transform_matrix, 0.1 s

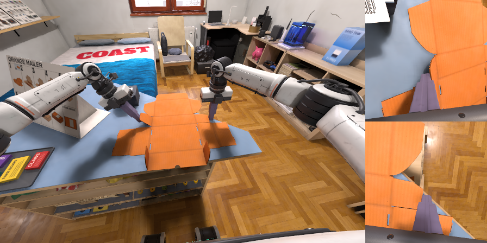R 599 -204 12, 0 -1 -100, 0 -100 1, 0. L 597 153 39, 0 -44 -90, 0 -90 44, 0. Base. Head -6 46. Camera 150 -9 465, 69 -7 -72, -10 -99 0
right matrix: 1.000 -0.005 0.003 0.599 -0.005 -1.000 -0.015 -0.204 0.003 0.015 -1.000 0.012; gripper: 0.000
left matrix: 1.000 -0.003 -0.003 0.597 -0.004 -0.897 -0.442 0.153 -0.002 0.442 -0.897 0.039; gripper: 0.000
base: 0.000 0.000 0.000
head: -0.105 0.804

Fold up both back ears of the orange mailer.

right matrix: 1.000 0.000 0.001 0.598 0.000 -1.000 -0.003 -0.199 0.001 0.003 -1.000 0.009
left matrix: 1.000 -0.003 -0.002 0.598 -0.003 -0.884 -0.468 0.129 -0.001 0.468 -0.884 0.039
